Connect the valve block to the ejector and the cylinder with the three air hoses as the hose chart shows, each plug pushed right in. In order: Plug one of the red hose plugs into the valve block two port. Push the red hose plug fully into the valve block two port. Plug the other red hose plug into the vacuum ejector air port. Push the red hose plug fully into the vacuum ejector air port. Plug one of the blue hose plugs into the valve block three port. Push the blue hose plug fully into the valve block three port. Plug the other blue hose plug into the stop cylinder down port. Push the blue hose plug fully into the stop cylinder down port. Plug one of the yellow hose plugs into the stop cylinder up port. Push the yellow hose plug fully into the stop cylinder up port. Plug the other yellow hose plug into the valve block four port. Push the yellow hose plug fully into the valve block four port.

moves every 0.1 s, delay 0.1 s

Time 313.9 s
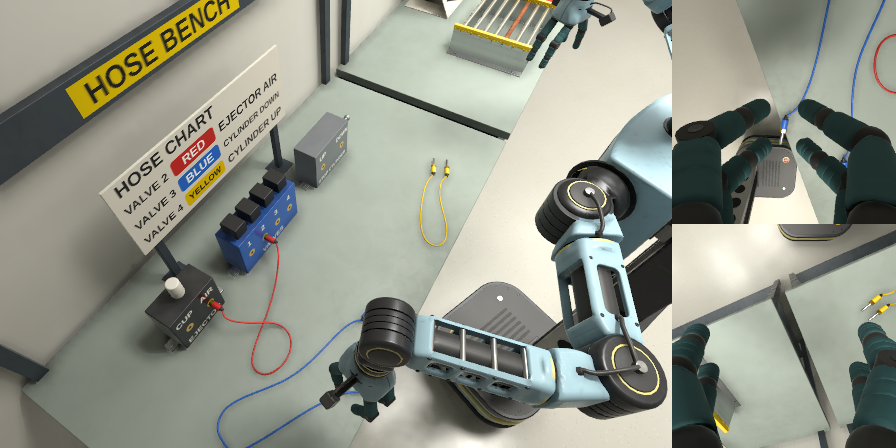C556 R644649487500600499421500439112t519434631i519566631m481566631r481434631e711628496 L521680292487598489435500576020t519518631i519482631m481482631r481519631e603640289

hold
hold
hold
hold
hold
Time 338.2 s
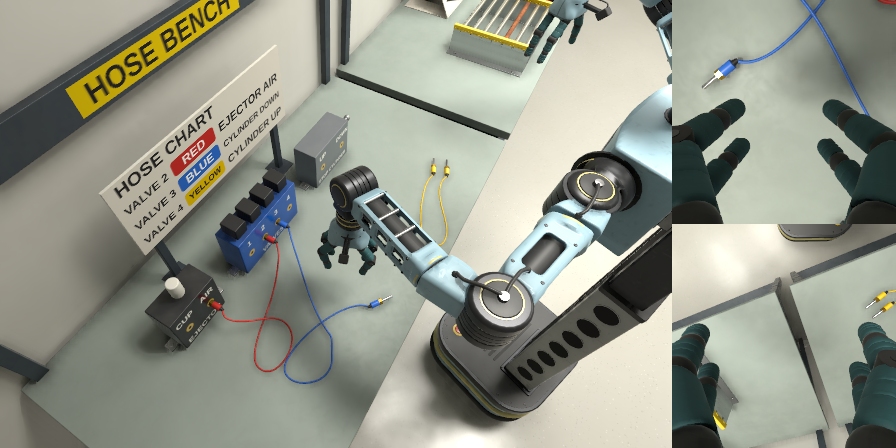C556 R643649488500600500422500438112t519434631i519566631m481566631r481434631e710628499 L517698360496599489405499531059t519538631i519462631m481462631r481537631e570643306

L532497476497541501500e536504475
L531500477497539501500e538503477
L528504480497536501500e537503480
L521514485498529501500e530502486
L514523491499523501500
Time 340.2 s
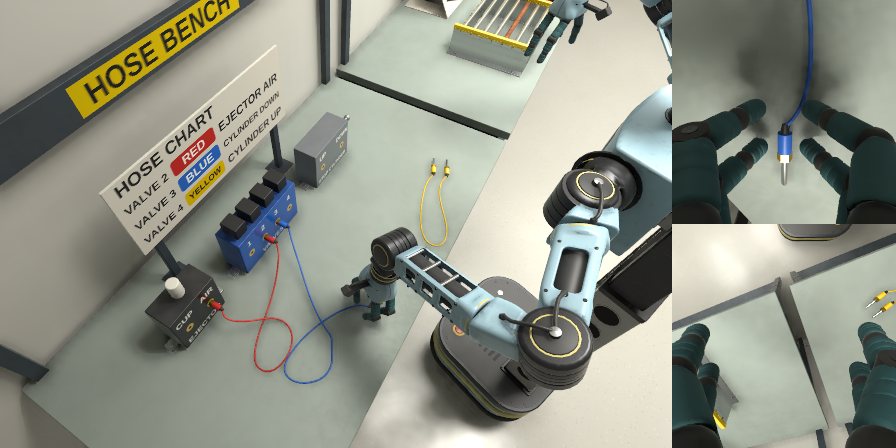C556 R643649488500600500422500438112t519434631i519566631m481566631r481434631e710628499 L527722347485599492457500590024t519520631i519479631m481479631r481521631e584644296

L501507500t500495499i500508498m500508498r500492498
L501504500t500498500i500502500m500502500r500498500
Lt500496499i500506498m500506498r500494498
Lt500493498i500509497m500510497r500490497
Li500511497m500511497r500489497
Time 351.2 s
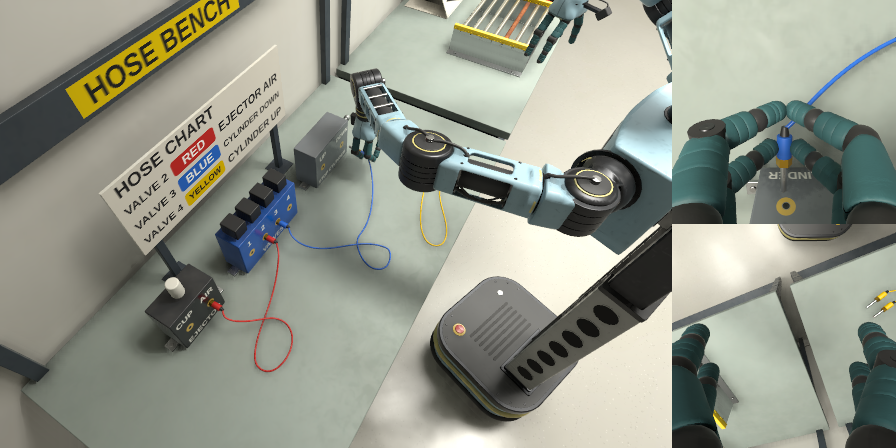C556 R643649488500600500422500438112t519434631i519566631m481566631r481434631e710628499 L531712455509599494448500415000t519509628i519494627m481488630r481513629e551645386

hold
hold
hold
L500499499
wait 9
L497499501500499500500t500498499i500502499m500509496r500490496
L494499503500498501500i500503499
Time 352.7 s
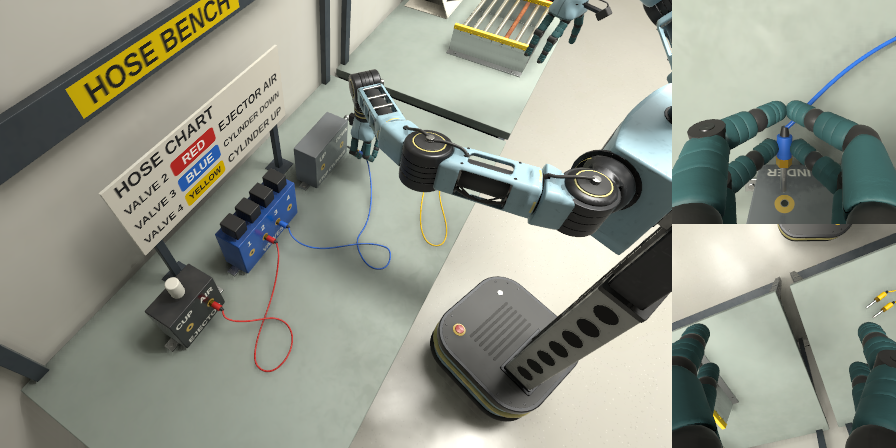C556 R643649488500600500422500438112t519434631i519566631m481566631r481434631e710628499 L531712455509599495448500415000t519509628i519494627m481488630r481513629e551645386

L492499504
L493499504
L493499504
L494499503
L494499503500500500500
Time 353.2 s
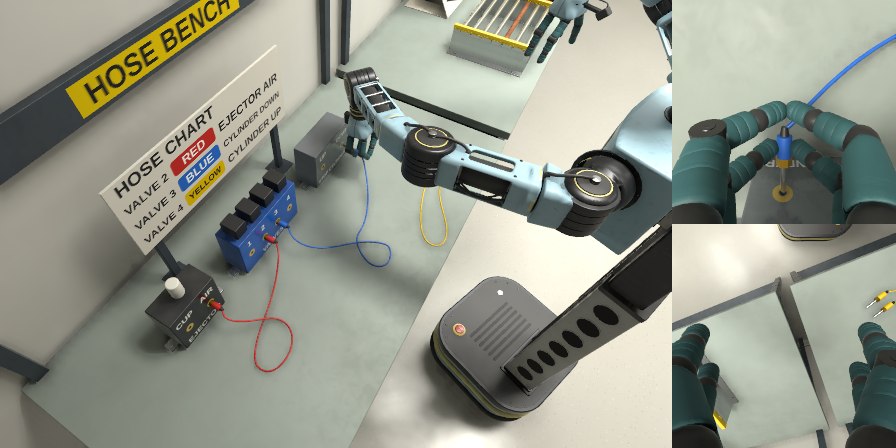C556 R643649488500600500422500438112t519434631i519566631m481566631r481434631e710628499 L527712457508600495449500414000t519508628i519495627m481488629r481513629e553646390

L494499503
hold
hold
hold
hold
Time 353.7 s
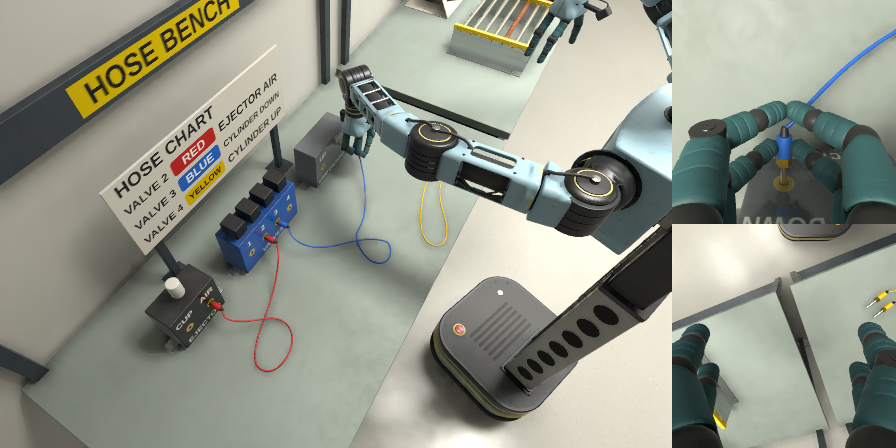C556 R643649488500600500422500438112t519434631i519566631m481566631r481434631e710628499 L525711458509599495449500414000t519508628i519495627m481488629r481513629e555646393

hold
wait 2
L500500498
hold
Lm500509496
hold
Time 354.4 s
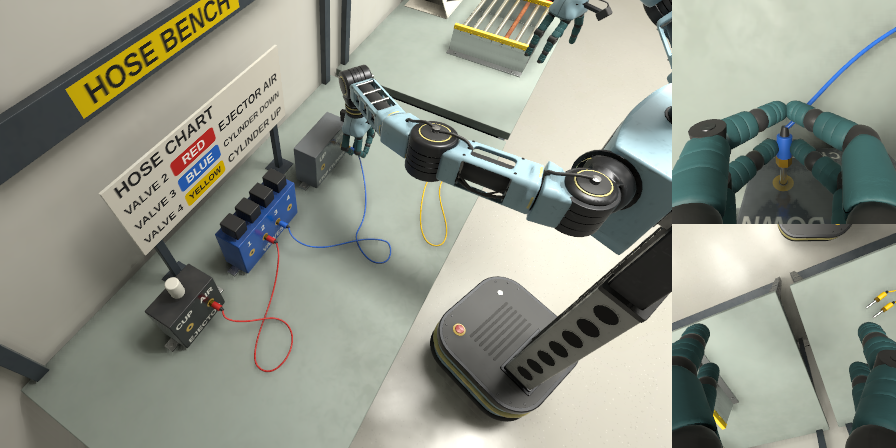C556 R643649488500600500422500438112t519434631i519566631m481566631r481434631e710628499 L525711458508600495449500414000t519508628i519495627m481488629r481513629e555646393

L500500499
hold
hold
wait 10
L499499500t500497499i500505498m500513495r500487495
L498498500500500501500t500490496i500514492m500522489r500478489
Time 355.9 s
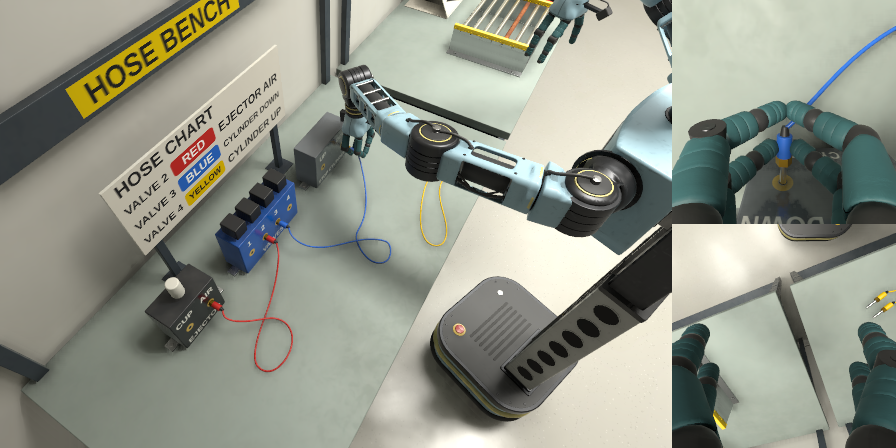C556 R643649488500600500422500438112t519434631i519566631m481566631r481434631e710628499 L525711458508600495449500414000t519508628i519495627m481488629r481513629e555646393

L496498501t500488494i500517490m500525486r500475486
L494498502501500502500r500475486
Li500516490
L496499501501500502500
Lt500494497i500510495m500518491r500482491
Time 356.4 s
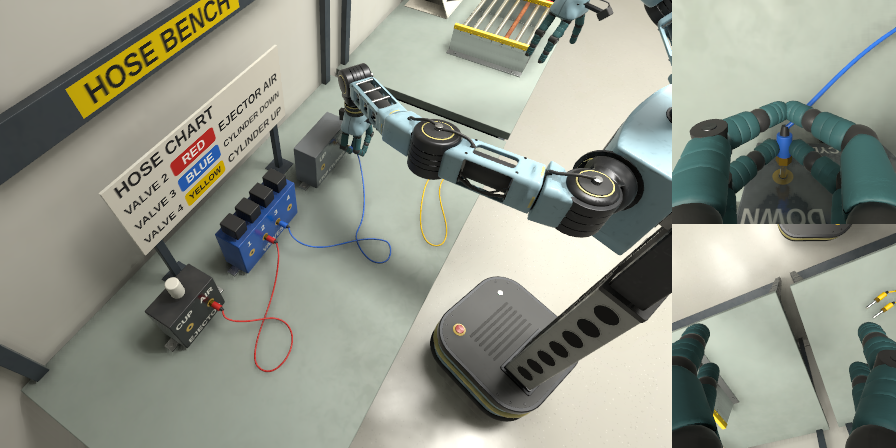C556 R643649488500600500422500438112t519434631i519566631m481566631r481434631e710628499 L524711459507600495449499414000t519507627i519496626m481489629r481512629e556646394

Lt500503501i500497501m500505498r500494498
Lt500509503i500488504m500496501r500504501
Lt500509503i500488504m500494502r500505502
Lr500505502
L501500499i500495502m500496501
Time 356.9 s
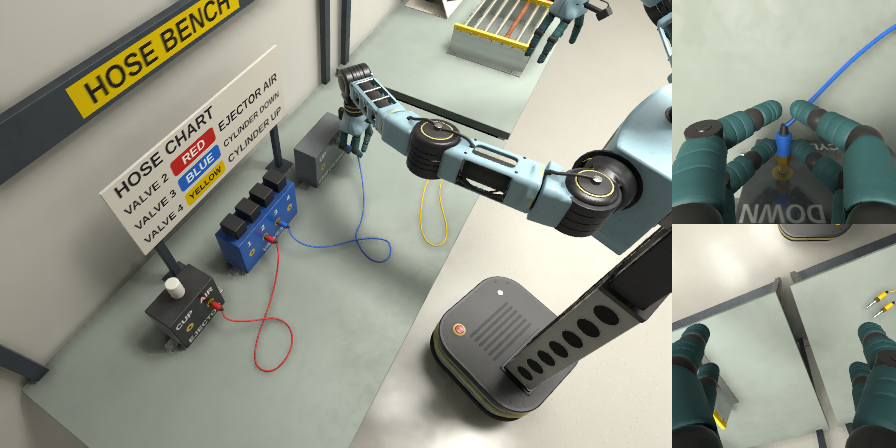C556 R643649488500600500422500438112t519434631i519566631m481566631r481434631e710628499 L523711459506600496449499414012t519515630i519487630m481485631r481515630e555646394

L503500497502500502500m500499501
L505500496503501504500r500501500
L506500495503501505500t500501501m500501500r500499500
L506500495503501504500
L505500496502500503500r500499500
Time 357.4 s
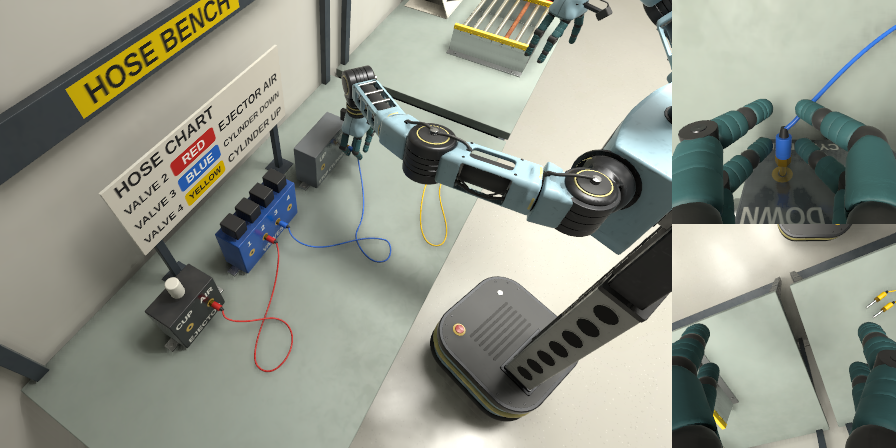C556 R643649488500600500422500438112t519434631i519566631m481566631r481434631e710628499 L524711458501600498449499414017t519517631i519484631m481483632r481517631e552645388

hold
hold
hold
Lt500494500i500505500m500506500r500494500
L501500499
Lt500494500i500505500m500506500
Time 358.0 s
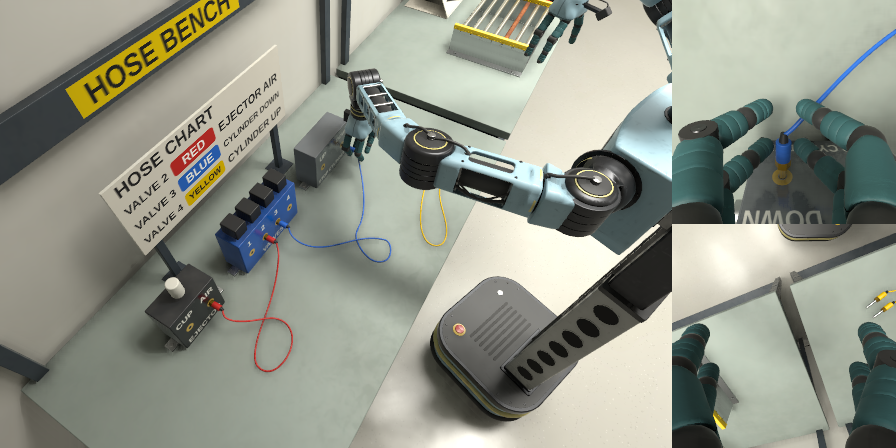C556 R643649488500600500422500438112t519434631i519566631m481566631r481434631e710628499 L525711458499600500449499414013t519514632i519485631m481485631r481514631e551644386

Lt500494500i500505500m500501500r500499500
Lt500494499i500505500m500500499
Lt500494499i500505500
Li500505500r500499499
Lt500494497i500509495m500513495r500488495
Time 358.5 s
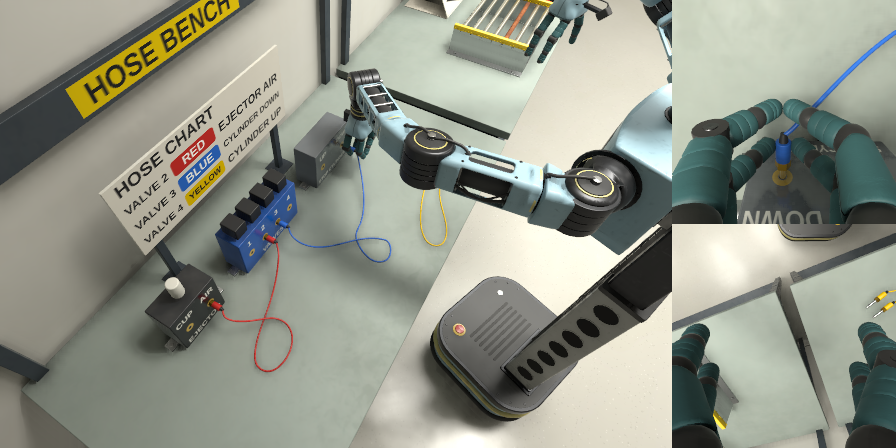C556 R643649488500600500422500438112t519434631i519566631m481566631r481434631e710628499 L525711458499600500449499414000t519506631i519492632m481485631r481514632e551644387

Lt500486492i500522487m500526488r500474487
Lt500478485i500533475m500537476r500463476
L501499500t500476484i500535472m500539472r500461472
Li500535472
hold
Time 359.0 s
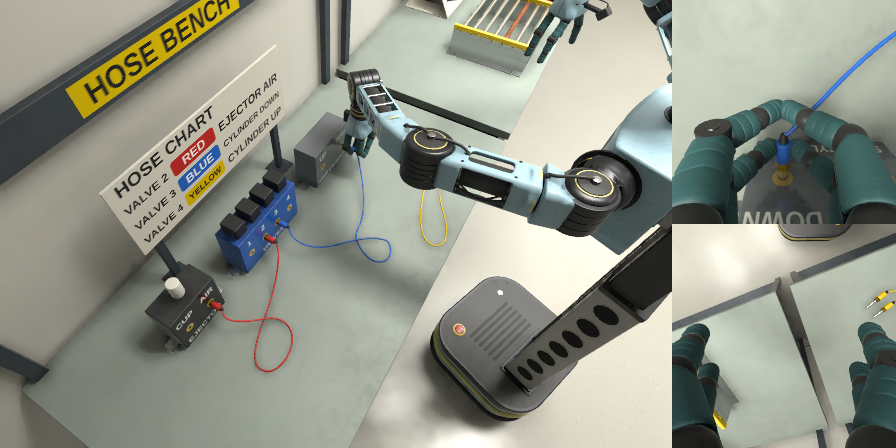C556 R643649488500600500422500438112t519434631i519566631m481566631r481434631e710628499 L525711458499600500449499414000t519503629i519494630m481488631r481511631e551645387

L499499500
hold
L497499501
L496499502
L495499503
L495499503
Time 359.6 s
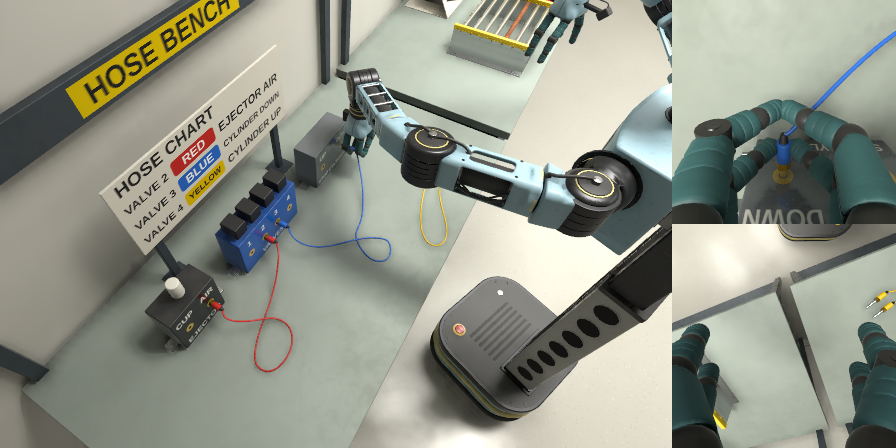C556 R643649488500600500422500438112t519434631i519566631m481566631r481434631e710628499 L524711458500600499449499414000t519503629i519494630m481488631r481511631e552645389

L494500503
L493500503
L491500504
L491499504
L492499504
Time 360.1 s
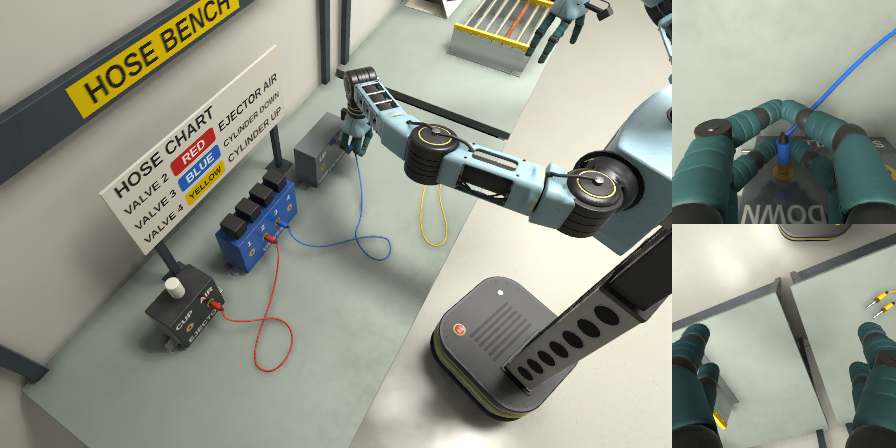C556 R643649488500600500422500438112t519434631i519566631m481566631r481434631e710628499 L522711460500600499449499414000t519503629i519494630m481488631r481511631e554645391

L493499503
L493500503
hold
L494500503
hold
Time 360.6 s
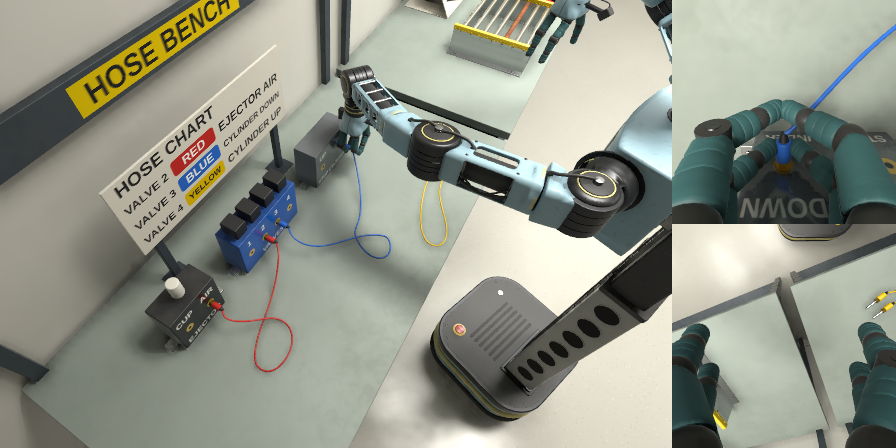C556 R644649488500600500422500438112t519434631i519566631m481566631r481434631e710628499 L521711460500600499449499414000t519503629i519494630m481488631r481511631e555646394

hold
hold
L496500501
L499500500t500478485i500534473m500538473
L500500499t500486491i500526482m500529482r500470481
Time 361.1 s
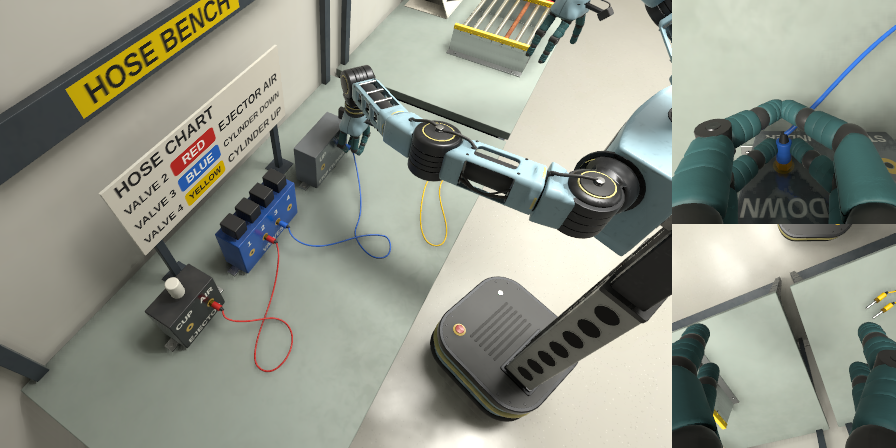C556 R643649488500600500422500438112t519434631i519566631m481566631r481434631e710628499 L521711460500600499449499414000t519503629i519494630m481489631r481512631e555646393

L501500499t500502498i500505495m500510494r500490494
L501499499t500514502i500490501m500495500r500505500
Lt500514502i500487501m500493500r500507500
L501496499i500488502m500492501r500507500
L502493498m500495501r500505500
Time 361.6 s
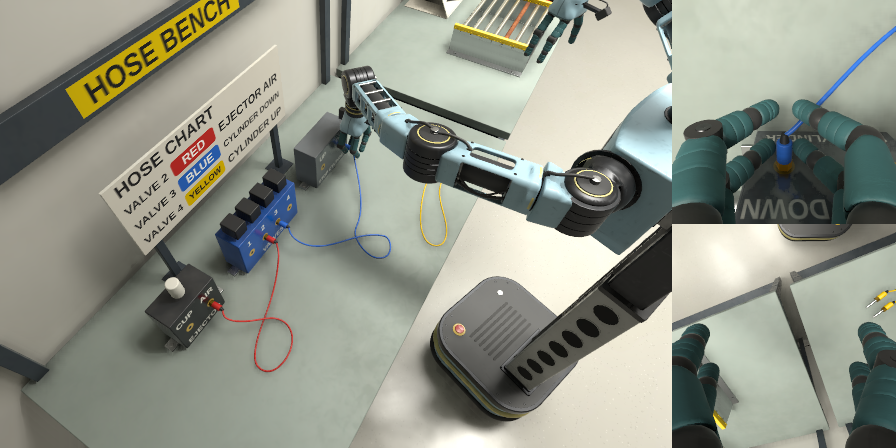C556 R643649489500600499422500438112t519434631i519566631m481566631r481434631e710628499 L521711460499600500449499414016t519517631i519484631m481483631r481518631e554645391

L507489495m500498500r500501500
L512485492500501500500
L521478488500503499500m500501500
L530474486500506499500t500505500i500494500m500495500r500505500
L543479485499515498500
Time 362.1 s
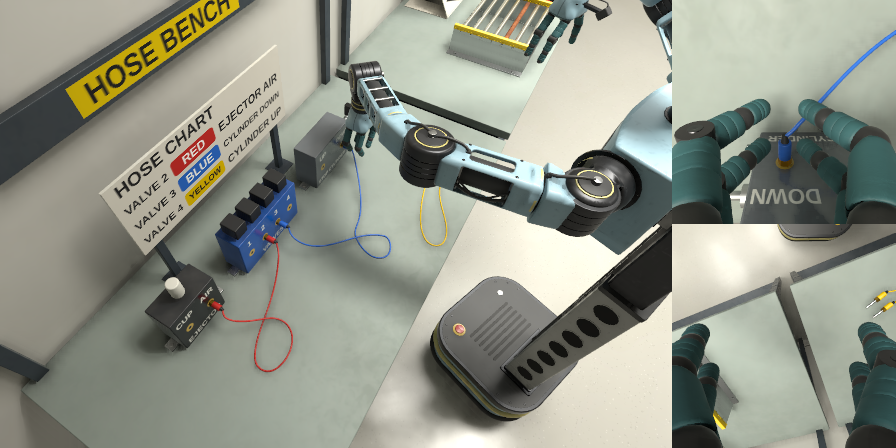C556 R643649488500600499422500438112t519434631i519566631m481566631r481434631e710628499 L528704457499600500446500416023t519520631i519481631m481481631r481520631e550641384

L554487485497524497500
L562497486496532496500t500502500
L565502488495536495500e499498497
L566505489494538495500e502497506
L567505490494538496500e504497512
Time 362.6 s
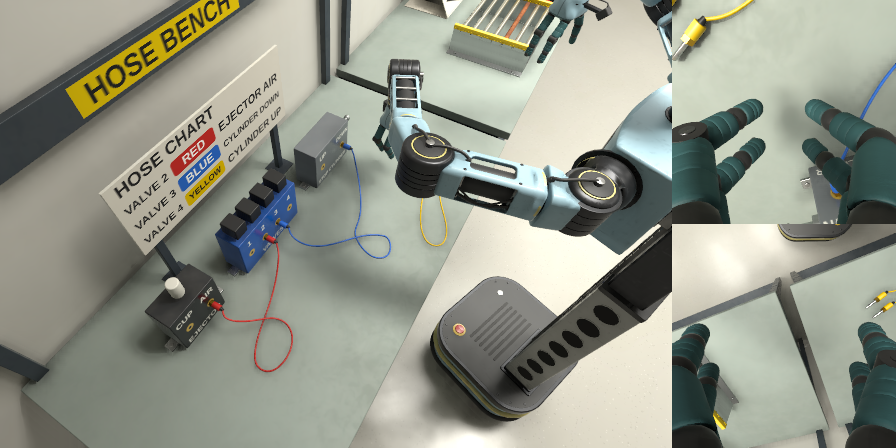C556 R643649488500600499422500438112t519434631i519566631m481566631r481434631e710627499 L553702451502600494414499448032t519524631i519476631m481476631r481524631e548639378

L566505491494538497500e505501515
L565504491494538497500
L562505492494536498500
L557509493494534499500
L543518495496527499500
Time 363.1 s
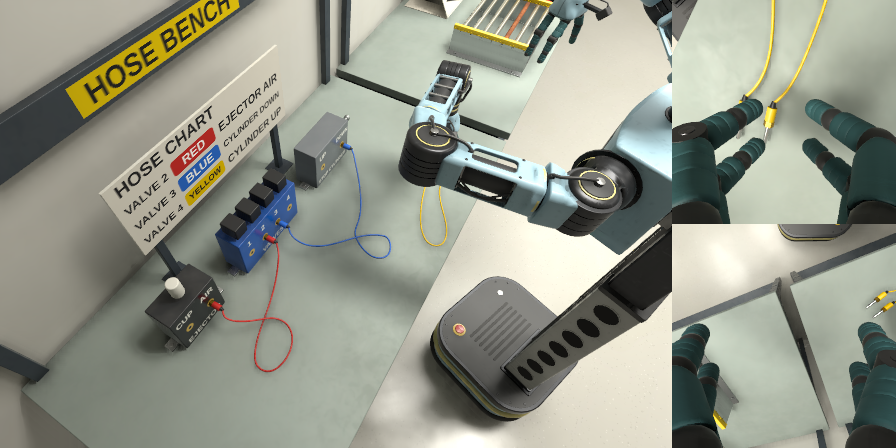C556 R643649488500600500422500438112t519434631i519566631m481566631r481434631e710628499 L581705448498599485400499502032t519524631i519476631m481476631r481524631e551639386

L527526497497520499500
L513527498499512499500
L506522498
L502513498
L501506498500501500500
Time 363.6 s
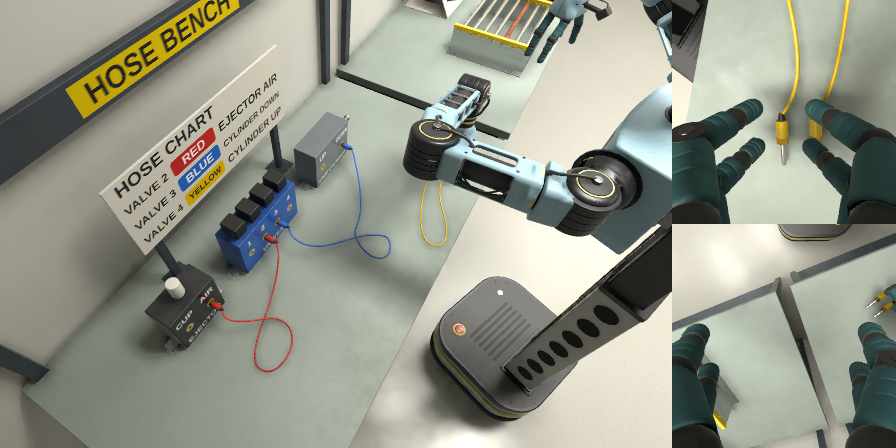C556 R643649488500600500422500438112t519434631i519566631m481566631r481434631e710628499 L588715447496598483402500521032t519524631i519476631m481476631r481524631e553644391

hold
hold
hold
L501505499501496500500t500495500i500505500m500505500r500495500
L503510498501494500500
L503515498501494500500
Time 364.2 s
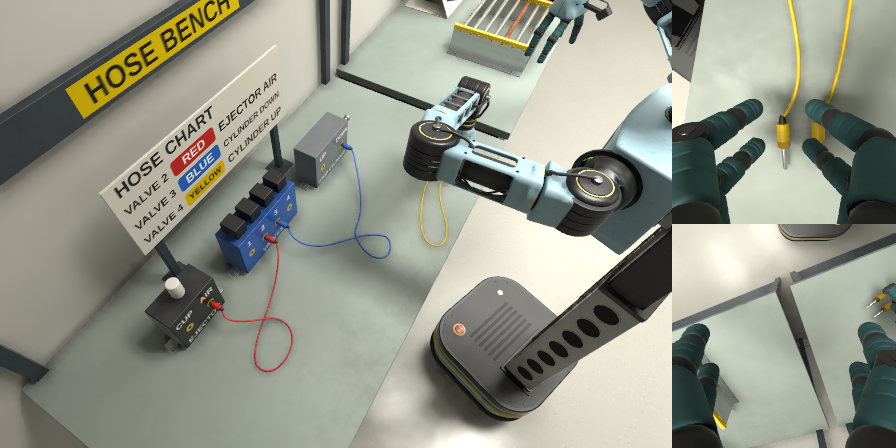C556 R643649488500600500422500438112t519434631i519566631m481566631r481434631e710628499 L588716447496599483402500520028t519522631i519478631m481478631r481522631e554645391

L502516498t500498499i500503499m500503499r500497499
L501514499t500494499i500508498m500508498r500492498
L500512499t500498500i500503500m500502500r500498500
L500509499t500496499i500506498m500506498r500494498
L500508499t500503501i500497501m500497501r500503501
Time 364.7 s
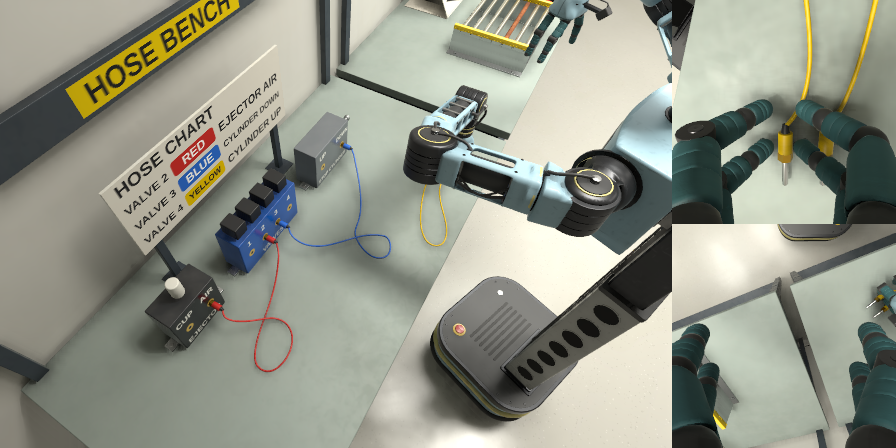C556 R643649488500600500422500438112t519434631i519566631m481566631r481434631e710628499 L589722446497599483401500516015t519516630i519484630m481484630r481516630e554648391

hold
hold
L500502499t500495500i500503501m500501502r500499502
Lt500495500
Lt500495499r500498501
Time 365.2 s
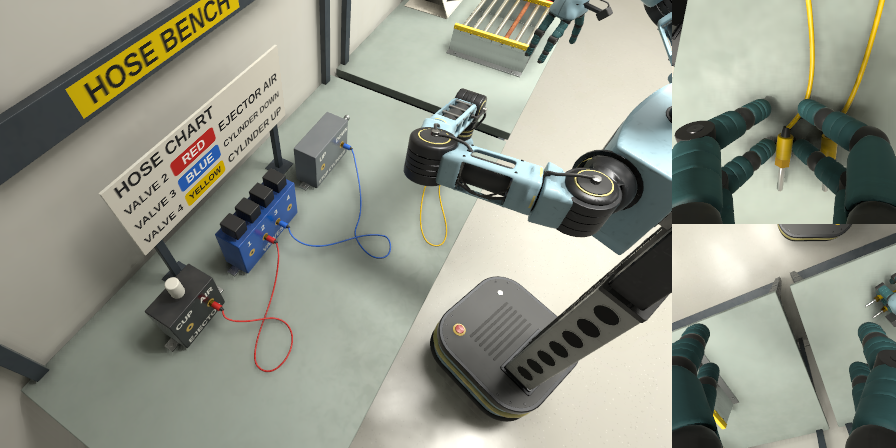C556 R643649488500600500422500438112t519434631i519566631m481566631r481434631e710628499 L589723447497599484401499516016t519516631i519484631m481486630r481515630e554648391

Lt500495500i500505500m500503501r500496501
Lt500495500i500505500m500504500
Li500505500m500504500r500495500
Lt500495500i500505500m500499500r500500499
Lt500495500i500505500m500499500
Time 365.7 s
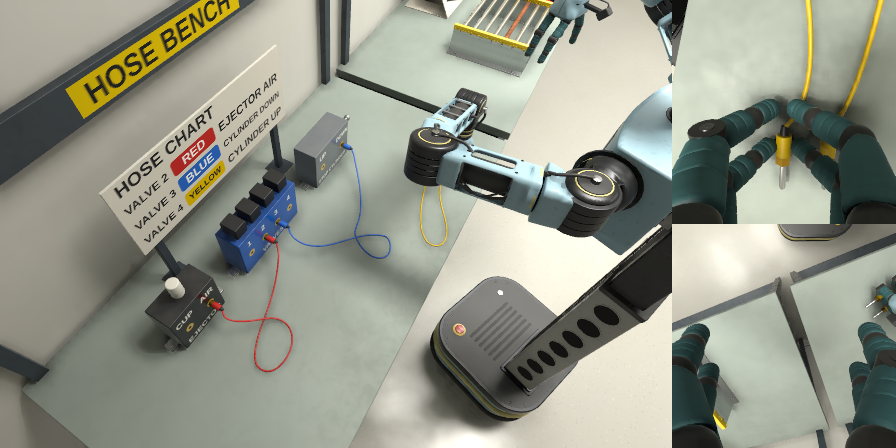C556 R643649488500600500422500438112t519434631i519566631m481566631r481434631e710628499 L589723447497599485401499516002t519509631i519490631m481486631r481514632e554648391

Lt500495500i500505500
Lt500499500i500502499m500502500r500497500
L500503499499500500500t500497497i500507496m500507498r500492498
L500502499t500493496i500512494m500512496r500487496
L500501499t500492496i500513494m500513495r500486495
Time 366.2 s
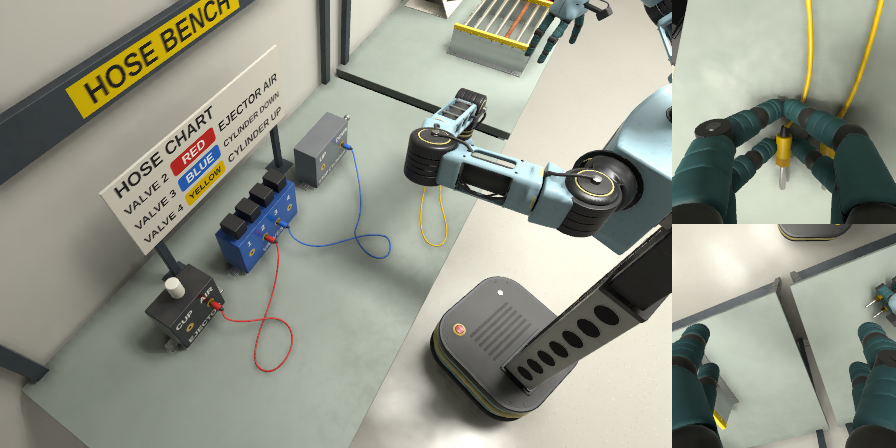C556 R643649488500600500422500438112t519434631i519566631m481566631r481434631e710628499 L589723447497599484401500516000t519506630i519494631m481487630r481513631e554648391

Li500512494
L500499498t500493497
L500496498r500488495
L500491498
L501485499
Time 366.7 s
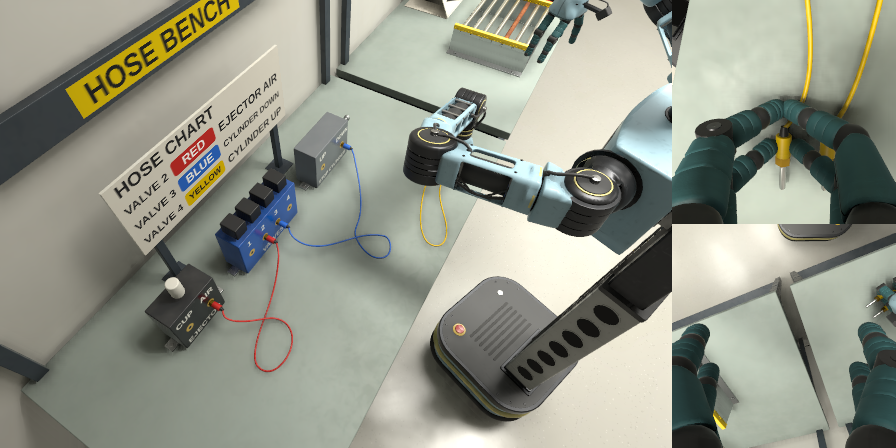C556 R643649488500600499422500438112t519434631i519566631m481566631r481434631e710628499 L589722446497599484401500516000t519505630i519494631m481487630r481512631e554647391

L501480499
L501477499
L500479499
hold
L501495499
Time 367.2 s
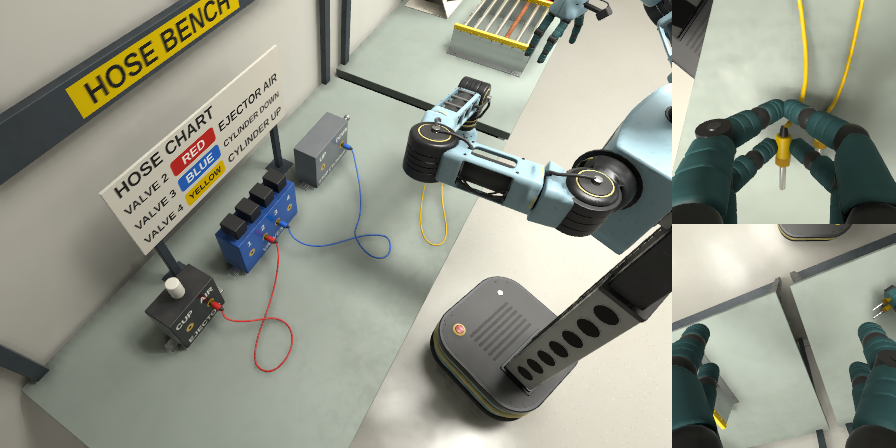C556 R643649488500600500422500438112t519434631i519566631m481566631r481434631e710628499 L589714446497599484401500516000t519505630i519494631m481488630r481512631e553644390

hold
hold
hold
L500508499
L499516500
L499521500499500499500
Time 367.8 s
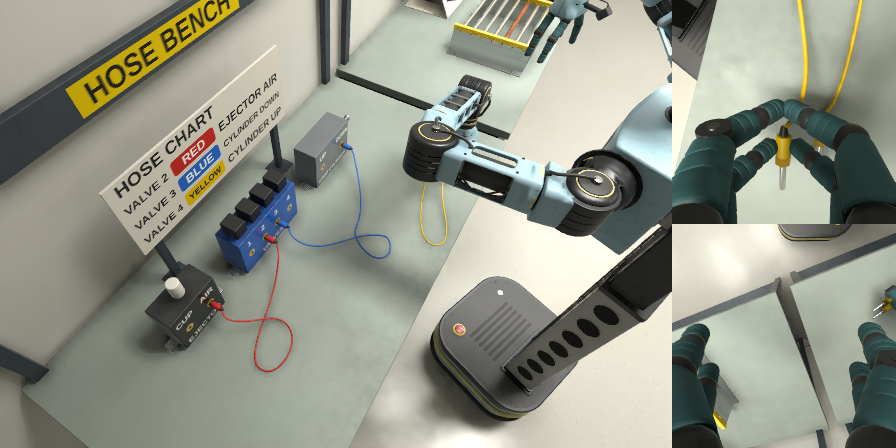C556 R643649488500600500422500438112t519434631i519566631m481566631r481434631e710628499 L589715447497599483401500516000t519505630i519494631m481488630r481512631e553645391

L500520499
L500515499500500500500
L500510499i500511494
L500505499t500498498i500506496m500508497r500492497
Lt500506500i500496499m500500499r500500499
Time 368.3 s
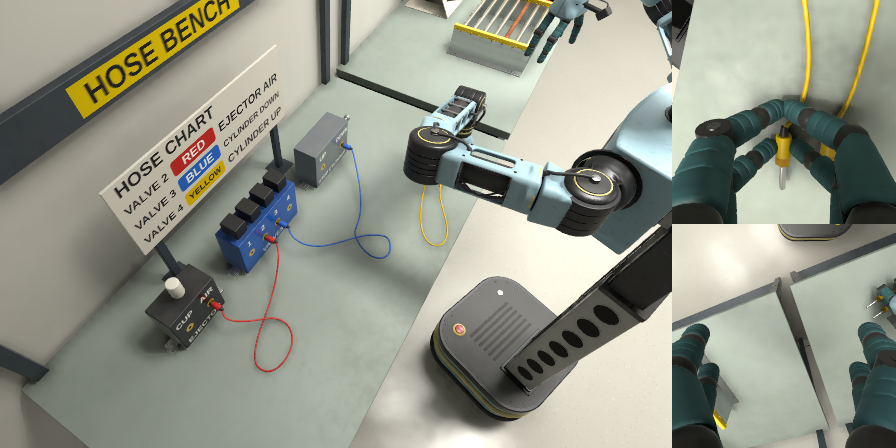C556 R643649488500600500422500438112t519434631i519566631m481566631r481434631e710628499 L589722447498598483401500516000t519505630i519494630m481487630r481512631e554648392

Lt500512501i500489501m500495501r500505501
Lt500511501i500488501m500495500r500506500
Lm500495501r500506501
Lm500497500r500503500
Lm500499500
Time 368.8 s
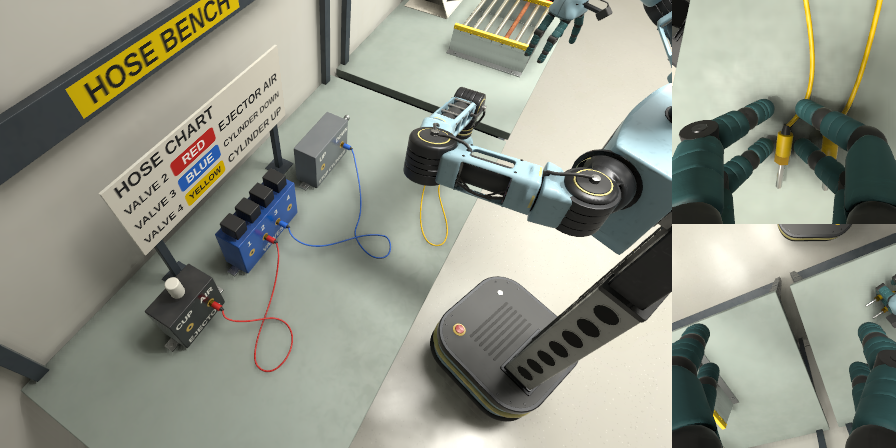C556 R643649488500600500422500438112t519434631i519566631m481566631r481434631e710628499 L589723447498598483401500516018t519517631i519483631m481482631r481518631e554648392

hold
hold
L500500499
hold
L500501499
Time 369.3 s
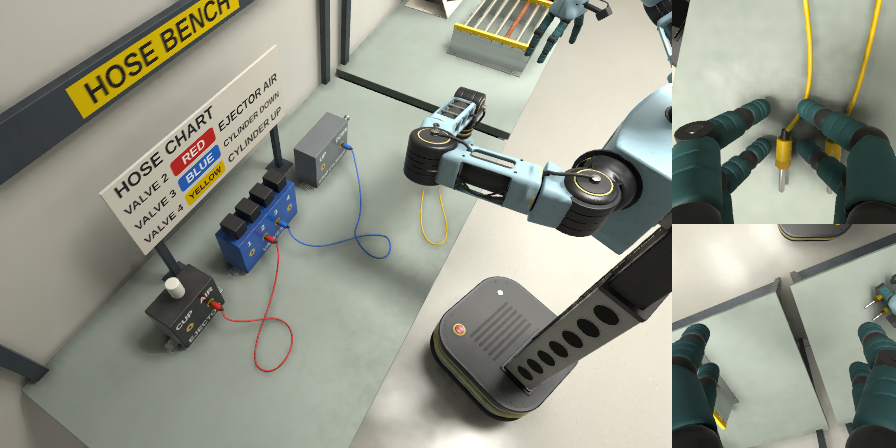C556 R643649488500600500422500438112t519434631i519566631m481566631r481434631e710628499 L588723447498598483401500516020t519518631i519482631m481482631r481519631e554648392

L500502499
L501504499t500495500i500504500m500505500r500495500
hold
Lt500495500i500504500
Lt500495500i500504500m500505500r500495500
